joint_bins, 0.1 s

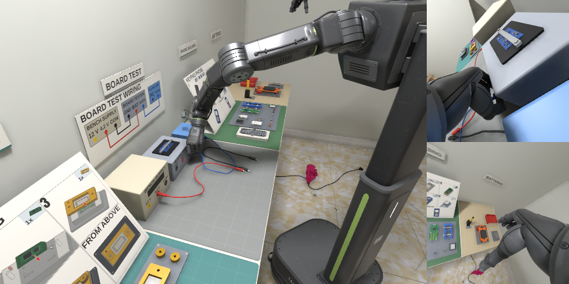R joints 122 33 -97 94 85 -81 62, 560 -98 518, 0 0 -100, 100 0 0, 81, tips 13 -10 103, 18 89 104, 3 89 105, -11 90 102, -24 88 86. L joints 61 66 -108 69 -108 76 -27, 341 576 35, 0 0 -100, 75 -67 0, 2, tips 15 -29 90, 15 -49 92, 5 -38 53, -9 -36 47, -18 -35 43. Torso joints 878. Base. Camera -430 883 596, 76 -39 -52, -47 -89 -1

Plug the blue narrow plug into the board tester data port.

128 128 128 128 128 128 128 255 128 128 128 128 128 128 128 128 128 128 128 128 128 128 128 128 130 128 131 127 128 129 0 128 128 128 128 128 128 128 128 128 128 128 128 128 128 128 128 128 128 128
